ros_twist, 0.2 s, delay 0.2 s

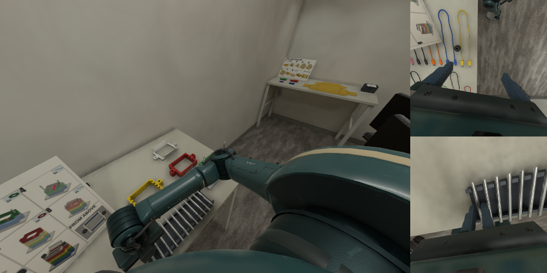R 301 19 36, 0 0 -100, 21 -98 0, 14. L 131 459 227, 0 0 -100, -100 0 0, 110. Base. Head -36 37. Camera 99 -51 581, 64 -47 -61, -59 -81 0

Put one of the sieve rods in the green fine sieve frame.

right_twist: {linear: {x: 0.000, y: 0.000, z: 0.000}, angular: {x: 0.00, y: 0.00, z: 0.00}}
right_gripper: {position: 0.014}
left_twist: {linear: {x: 0.000, y: 0.000, z: 0.000}, angular: {x: 0.00, y: 0.00, z: 0.00}}
left_gripper: {position: 0.110}
cmd_vel: {linear: {x: 0.000, y: 0.000}, angular: {z: 0.00}}
head: {pan: 0.00, tilt: 0.00}
